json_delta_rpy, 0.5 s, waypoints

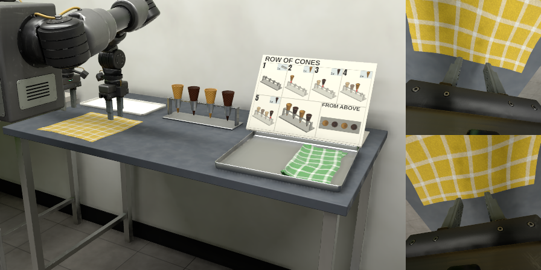R 529 -2 912, 0 0 -100, 100 -2 0, 43. L 533 239 913, -1 0 -100, -100 2 1, 42. Base. Camera -686 -1055 1369, 83 46 -32, 49 -87 0

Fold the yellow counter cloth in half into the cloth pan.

{"right": {"position": {"x": -0.7, "y": -0.4, "z": -50.5}, "rotation": {"roll": 0.1, "pitch": -0.3, "yaw": -0.1}}, "left": {"position": {"x": -1.1, "y": -0.4, "z": -51.0}, "rotation": {"roll": 0.3, "pitch": -0.3, "yaw": 0.3}}, "base": {"forward": -0.1, "left": 0.0, "turn_left": 0.0}}
